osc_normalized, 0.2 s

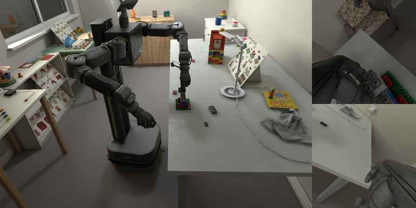R 333 -600 878, 1 -1 -100, 99 -16 1, 18, tips 14 18 90, 14 60 91, 5 36 62, -8 34 55, -18 33 50. L 458 -172 859, 0 0 -100, -17 99 0, 26, tips 13 -19 104, 19 -58 105, 6 -58 105, -9 -36 47, -18 -35 43. Base. Camera 587 -1349 1527, -21 81 -55, 97 22 -6

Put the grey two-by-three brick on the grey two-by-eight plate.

[0.000, 0.000, 0.000, 0.000, 0.000, 0.000, 0.56, 0.000, 0.000, 0.000, 0.000, 0.000, 0.000, 0.000, 0.000, 0.000, 0.000, 0.000, 0.000, 0.000, 0.000, 0.000, -0.003, -0.019, -0.018, -0.018, -0.014, 0.000, 0.72, 0.000, 0.000, 0.000, 0.000, 0.000, 0.000, 0.000, 0.000, 0.000, 0.000, 0.000, 0.000, 0.000, 0.000, 0.000, 0.000, 0.000, 0.000]
